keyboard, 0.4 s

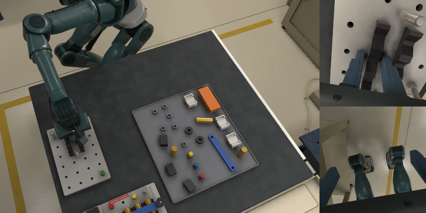R -601 806 889, 0 100 0, -63 0 77, 110. L -257 1005 449, 0 100 0, -92 0 -40, 26. Base. Camera 1034, 4 86 51, 100 -4 0

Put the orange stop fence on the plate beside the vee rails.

L> a1 r38 z4
